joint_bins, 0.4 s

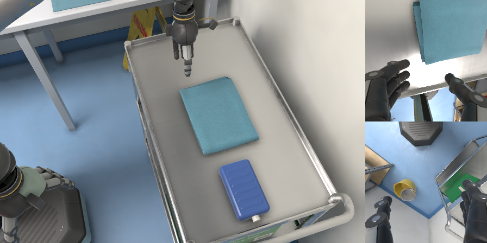R joints 139 3 -113 89 -71 49 85, 485 31 1114, 0 0 -100, 0 100 0, 126, tips 0 -75 145, 23 74 147, 0 74 147, -23 74 147. L joints 131 27 128 70 59 47 -60, 521 608 987, 12 -17 -98, 56 -80 21, 66, tips 0 45 145, 23 -39 147, 0 -39 147, -23 -39 147. Torso joints 670. Camera 844 -19 1812, -24 45 -86, 89 46 -1

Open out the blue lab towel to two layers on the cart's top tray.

128 129 128 129 128 128 128 255 128 128 128 128 128 128 128 128 128 128 128 128 94 173 185 57 109 155 162 122 128 128 128 128 129 127 128 129 127 128 129 127 128
